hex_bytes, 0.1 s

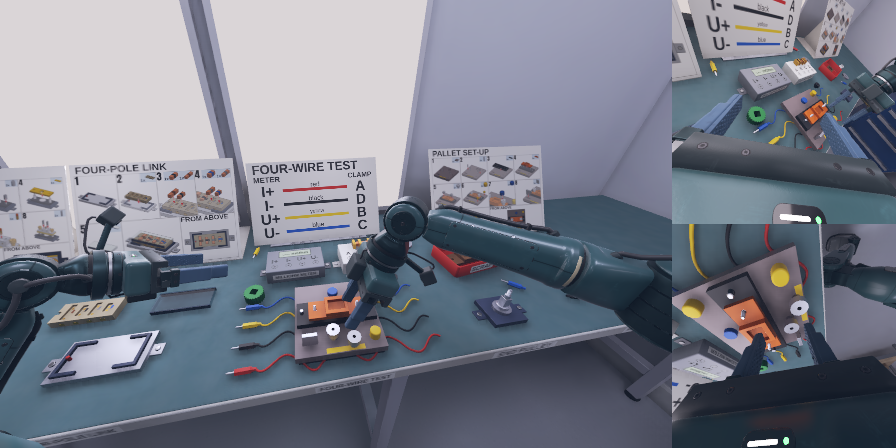R 28 372 306, -39 92 -7, 6 -5 -100, 55. L -242 294 343, 67 40 62, 74 -28 -62, 110. Base. Camera 459, 0 51 86, 100 0 0

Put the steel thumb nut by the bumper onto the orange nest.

8028258047E887654480F800800800800800800000800800800
